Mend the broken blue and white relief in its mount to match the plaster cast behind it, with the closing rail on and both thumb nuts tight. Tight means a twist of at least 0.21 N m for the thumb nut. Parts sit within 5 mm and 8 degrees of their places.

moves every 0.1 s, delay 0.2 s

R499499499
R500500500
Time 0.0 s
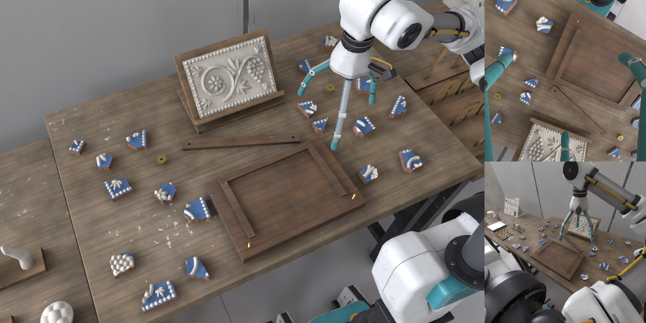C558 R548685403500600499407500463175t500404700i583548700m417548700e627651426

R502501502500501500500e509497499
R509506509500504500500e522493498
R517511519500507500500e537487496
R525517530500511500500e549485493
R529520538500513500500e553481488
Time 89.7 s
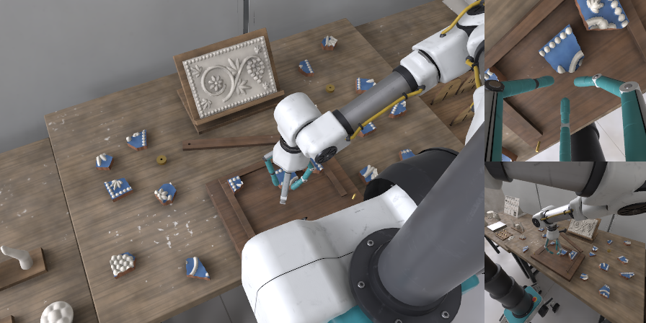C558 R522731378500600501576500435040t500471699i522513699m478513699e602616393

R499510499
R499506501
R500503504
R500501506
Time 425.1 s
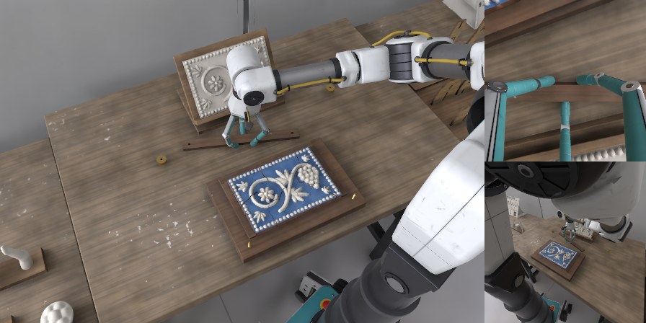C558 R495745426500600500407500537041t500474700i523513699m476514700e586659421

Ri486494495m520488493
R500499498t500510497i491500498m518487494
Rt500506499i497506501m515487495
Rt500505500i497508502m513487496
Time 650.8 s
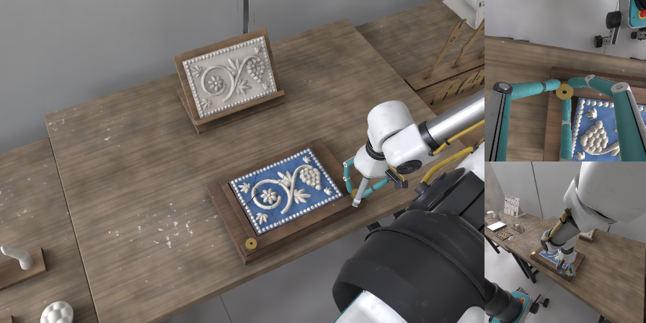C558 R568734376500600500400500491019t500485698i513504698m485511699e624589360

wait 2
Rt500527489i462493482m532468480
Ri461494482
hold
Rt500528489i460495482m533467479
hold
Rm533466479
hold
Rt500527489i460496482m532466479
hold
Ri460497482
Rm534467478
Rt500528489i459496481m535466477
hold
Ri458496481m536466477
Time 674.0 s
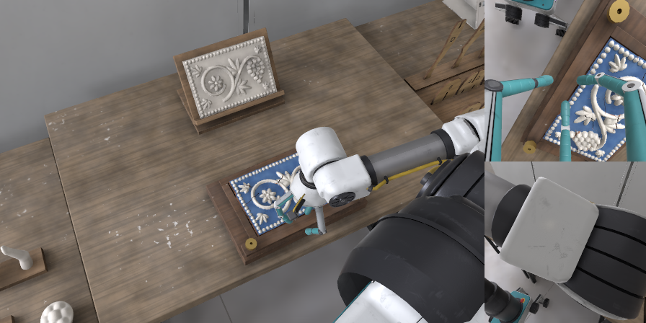C558 R530728355499600500453500588042t500472698i523513698m476514698e618631357

R455498480500497500500
R455499479500497500500t500500501i501500501m500500501
R457500480500497500500t500501500i499500500
R460501481500497500500
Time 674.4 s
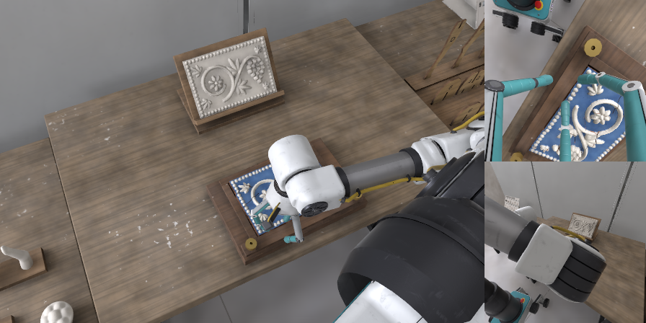C558 R516727349499600500450500587046t500471700i525514699m475515699e606648354

R472502486
R483502491
R494502496500499500500
hold
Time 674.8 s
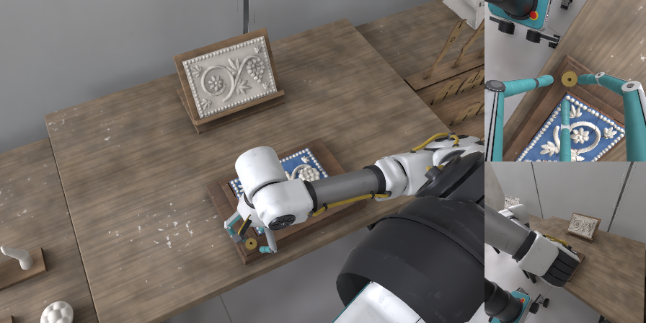C558 R502728342499600500447500585044t500472700i525514699m476514700e592661352

hold
R500499498
hold
hold
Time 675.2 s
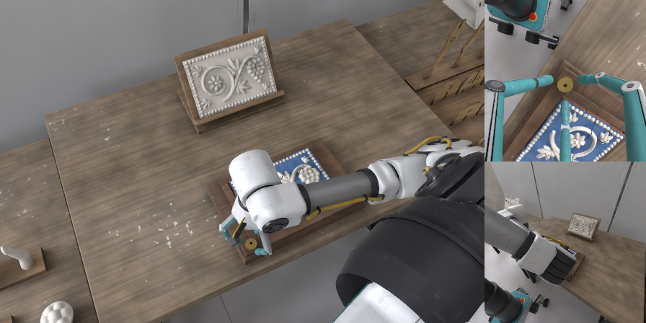C558 R500728342500600499447500585044t500472700i525514699m476514700e591662352

hold
R500502499
R500505499t500501500i499499500m501499500
R500508500t500505499i494497499m506496499
R500509499t500502500i499499500m502499500
R500509499t500506499i493496498m508496498
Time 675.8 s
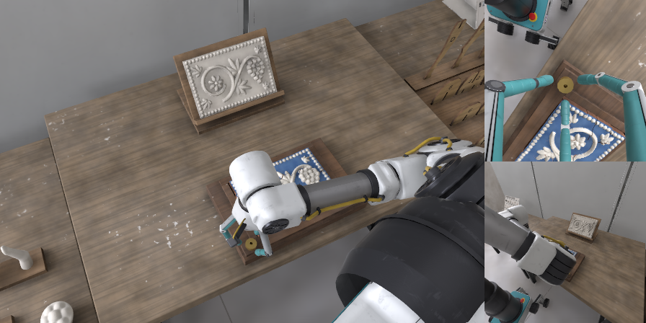C558 R500730342500600499447500585043t500472700i524514699m476514700e591662351

R500508499t500512497i486492496m515492495
R500505499t500502500i498499500m503498500
Rt500496501i505503502m494503502
Rt500494502i506504503m492505503
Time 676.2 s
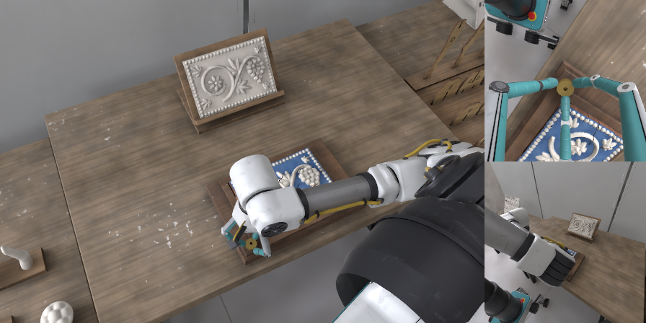C558 R500733342500600499447500585023t500481698i516509697m485508697e591663351

Ri504502501m495503501
Rt500499500i501500500m499501500
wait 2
Rt500503500i497499500m503498500
Rt500505499i493496498m507496498
Rt500518495i477487492m523487492
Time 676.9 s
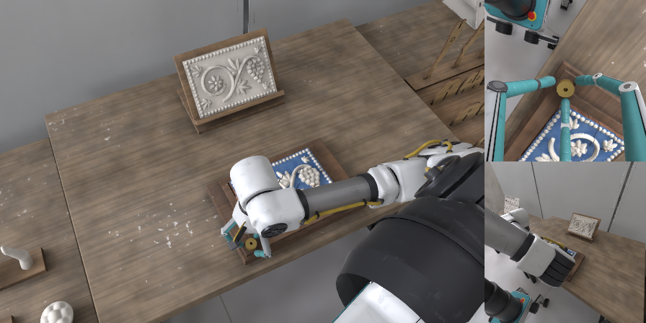C558 R500733342499600499447500585036t500475699i522512699m479512700e591663350

Rt500503499i495497499m505497499
Rt500514496i481489493m518489493
Rt500528489i464480482m535480482
Rt500526490i466481483m533482484
hold
Rt500528488i461478479m536480480
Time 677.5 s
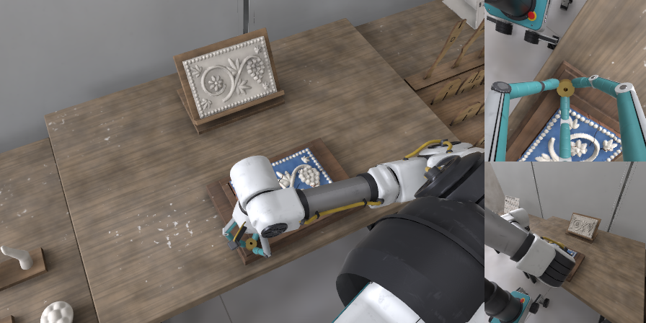C558 R501733342500600499447500585020t500484697i515508698m487507698e591663350

Rt500531486i457476475m541477476
R499499499501502500500t500535484i452473471m545475473
R498498498501512500500
R498498498500523500500i452474471
R497498498500532500500e500509487
R496498498500534500500
R495498498500529500500i448479471m541472474
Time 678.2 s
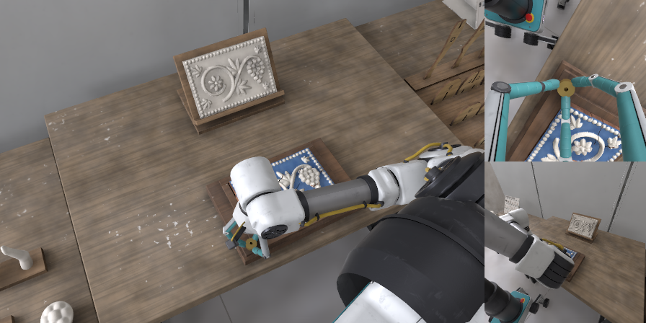C558 R501734342500600500456500590019t500484697i517507698m488508697e591664349

R497499498500522500500i450482472m542469472
Ri450485473m541466472
hold
Rt500533486i449487473m539463472
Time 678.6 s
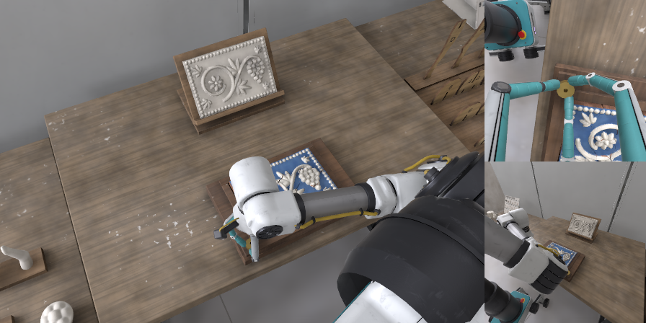C558 R500734342500600500489500599019t500485696i516502697m490513698e590668344

R498498499500501500500i449488473m538462472
Ri448490473m538461472
hold
Ri448491472m537459471
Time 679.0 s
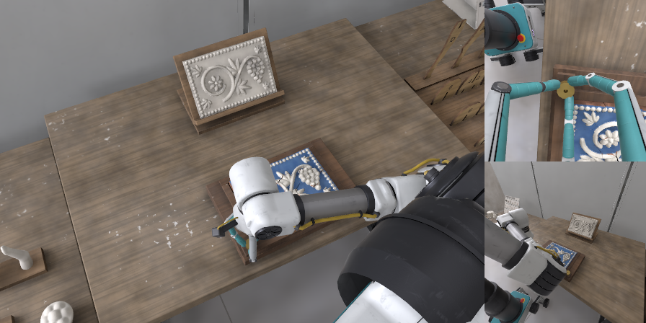C558 R500734342500600500494500600019t500485696i515502697m490514698e590668343

Ri447492472
Rt501532486i447493473m537458471
hold
Rt501532486i447494473m537457471
hold
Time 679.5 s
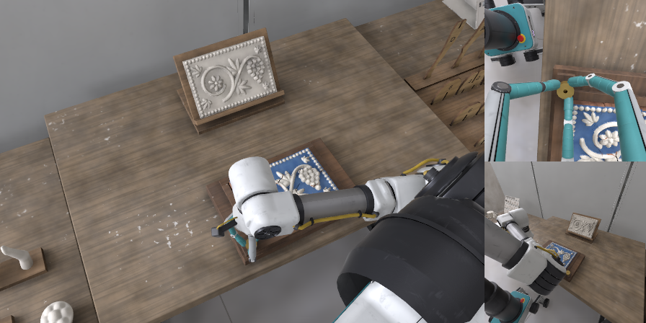C558 R500734342500600500494500600018t500485696i514503697m488513698e590668343

Rt501532486i447496473m537456470
hold
Rt501532486i447497473m537455470
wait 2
Rt501532486i448498473m538455469
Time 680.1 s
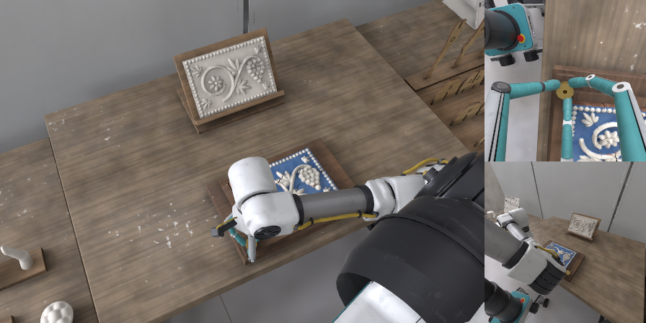C558 R500733342500600500494500600018t500485696i513504697m486512698e590668343

hold
hold
R501499499500503500500
R502499499500506500500t501531487i452493475
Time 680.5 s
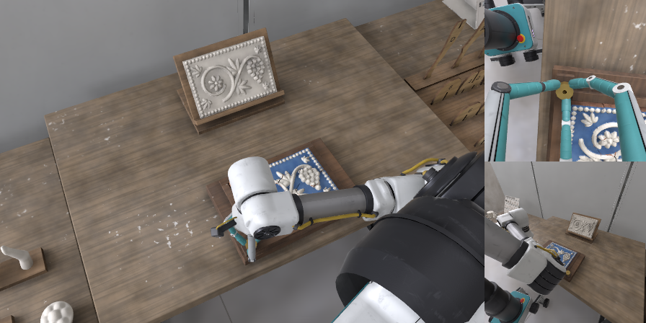C558 R499733342500600500494500600018t500485696i512506697m484510698e590668343

R503499499500508500500i456487476m548468470
R506498502501508499500t500528488i482462485m534507489
R504497507502506500500t500487507i543511524m482529516
Rt500482509i543515524m480528516
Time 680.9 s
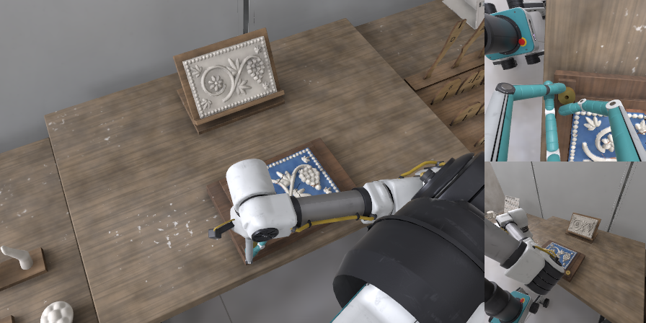C558 R499734339499600499498501600031t500496693i467505675m500472683e590669342

Rt500480508i537512516
Rt500488504i529510511
Rt500501499i530510511m492515504
R499504502t500505498i532511512m491518505
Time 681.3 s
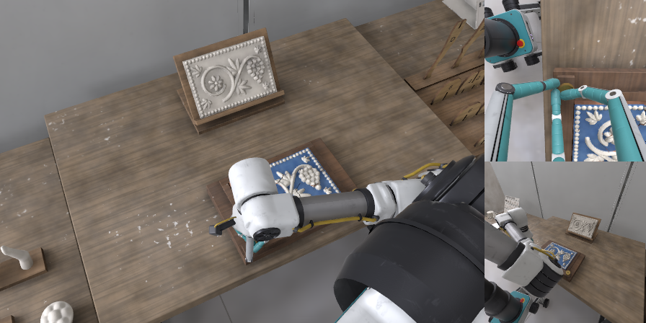C558 R500732341499600500503500600015t500481701i493502691m488489696e591669342

Rt500506498i534513512m492520506
Ri536516512m500515502
Ri539518513m505506500
Ri541520513m506499499
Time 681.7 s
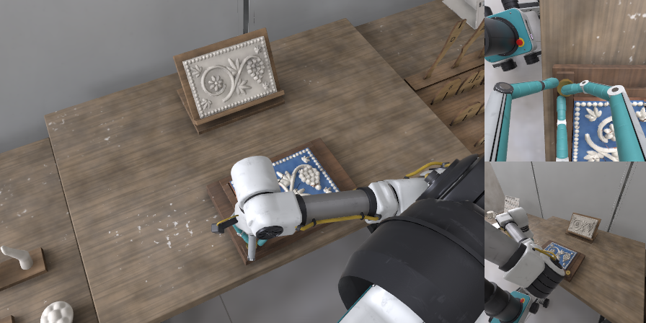C558 R501732342499600500503500600014t500482700i500500692m480506700e591669342

Rt500503499i542521512
Ri543521512m502496499
Ri544522511
Ri544522511m502497499
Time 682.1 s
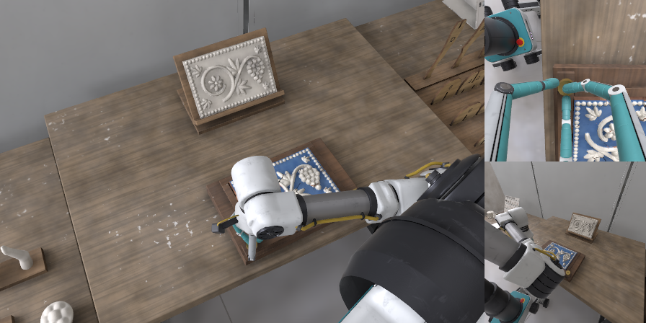C558 R501732342499600501503500600014t500483700i503501694m484511701e591669342

Rt500503499i544523510
Ri544523510m503497498
Ri544523509m503497498
Ri544523509m503497498
R496504501
R496500501m504497499
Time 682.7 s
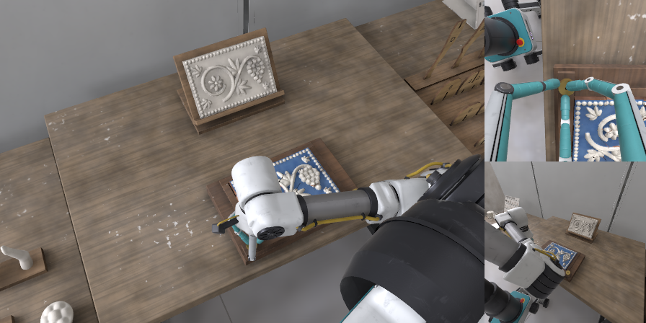C558 R501731341499600501503499600016t500484699i509504695m484509700e591669342

R497496501i537520508
R499491500i482491499
R500489499i468484497m505499500
R501489499t500499501i470485496m503500500
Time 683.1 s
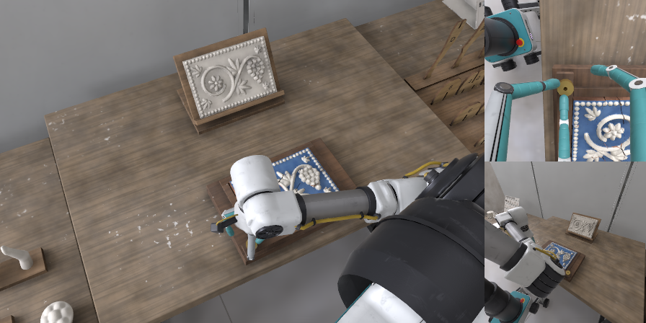C558 R500731342499600500503500600047t500484699i549526704m484507699e590669342

R501491499t500498501i485493497m499502501
Rm498502501
Ri498499499
hold
